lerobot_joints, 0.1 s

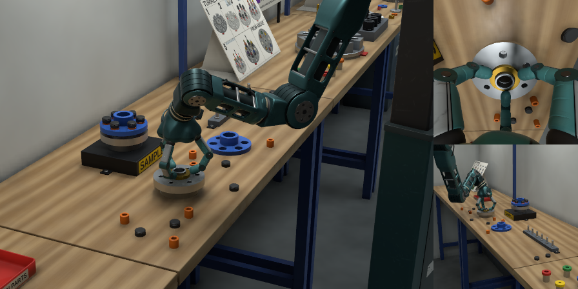R joints -64 21 94 -42 -105 -111, 326 342 44, 0 0 -100, -94 34 0, 46, tips 0 -33 139, 26 15 137, -27 15 137. Torso joints 725. Base. Camera -645 1514 760, 55 -74 -39, -80 -60 1
{"j1.pos": -64.0, "j2.pos": 21.1, "j3.pos": 94.4, "j4.pos": -41.8, "j5.pos": -105.4, "j6.pos": -111.2, "grip.pos": 31, "thumb_x.pos": 0.0, "thumb_y.pos": -32.9, "thumb_z.pos": 138.7, "index_x.pos": 26.3, "index_y.pos": 15.2, "index_z.pos": 136.9, "middle_x.pos": -26.5, "middle_y.pos": 15.3, "middle_z.pos": 136.7, "t1.pos": 725.2, "forward.pos": 0.0, "left.pos": 0.0, "turn_left.pos": 0.0}

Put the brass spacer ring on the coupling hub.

{"j1.pos": -64.1, "j2.pos": 21.2, "j3.pos": 94.7, "j4.pos": -41.8, "j5.pos": -105.7, "j6.pos": -111.4, "grip.pos": 36, "thumb_x.pos": 0.0, "thumb_y.pos": -36.8, "thumb_z.pos": 143.6, "index_x.pos": 30.8, "index_y.pos": 17.7, "index_z.pos": 140.4, "middle_x.pos": -31.1, "middle_y.pos": 17.8, "middle_z.pos": 140.7, "t1.pos": 725.1, "forward.pos": 0.0, "left.pos": 0.0, "turn_left.pos": 0.0}
